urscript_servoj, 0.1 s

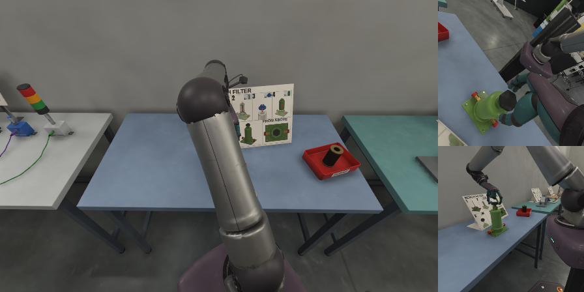R joints 1 43 -31 69 6 108 155, 476 -177 223, 0 0 -100, -100 10 0, 63, tips 15 7 125, 24 85 125, 6 85 126, -10 42 60, -21 40 55. Torso joints 716. Base. Camera 13 116 742, 60 -32 -73, -47 -88 0
servoj([0.0127, 0.7483, -0.5373, 1.1986, 0.1038, 1.8775, 2.7014])
rq_move(88)
set_thumb([0.015, 0.007, 0.125])
set_index([0.024, 0.085, 0.125])
set_middle([0.006, 0.085, 0.126])
set_ring([-0.010, 0.042, 0.060])
set_little([-0.021, 0.040, 0.055])
set_torso([0.716])
set_base([0.000, 0.000, 0.0000])

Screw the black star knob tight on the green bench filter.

servoj([-0.0180, 0.7226, -0.5218, 1.2350, 0.0160, 1.8261, 2.5865])
rq_move(94)
set_thumb([0.015, 0.008, 0.125])
set_middle([0.006, 0.084, 0.126])
set_ring([-0.010, 0.040, 0.065])
set_little([-0.021, 0.039, 0.058])
set_base([0.000, 0.000, 0.0002])
